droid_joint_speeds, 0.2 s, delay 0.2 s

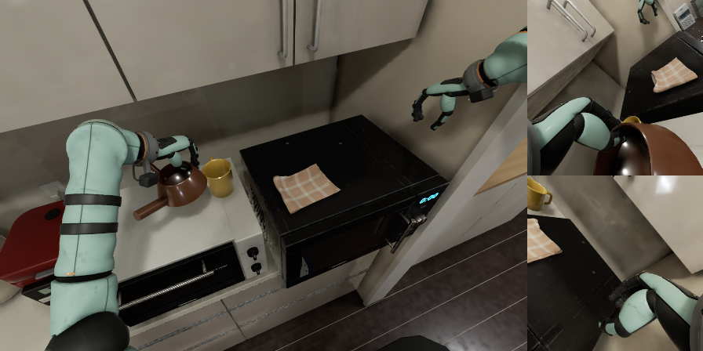R joints 93 92 -68 108 -114 85 -168, 471 -323 172, 0 0 -100, 100 9 0, 30, tips 13 18 104, 18 60 105, 3 60 105. L joints 68 49 -22 71 118 -96 2, 592 219 139, 13 -18 -98, -56 80 -22, 0, tips 12 -33 104, 18 -42 105, 3 -45 105. Torso joints 382. Camera 149 180 507, 67 -20 -71, -35 -93 -7

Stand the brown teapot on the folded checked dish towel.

[0.00, 0.00, 0.00, 0.00, 0.00, 0.00, 0.00, 0.63, 0.000, 0.000, 0.000, 0.000, 0.000, 0.000, 0.000, 0.000, 0.000, 0.16, -0.29, -0.26, 0.26, -0.37, 0.23, 0.46, 1.00, 0.000, 0.000, 0.000, 0.000, 0.000, 0.000, 0.000, 0.000, 0.000, 0.000]
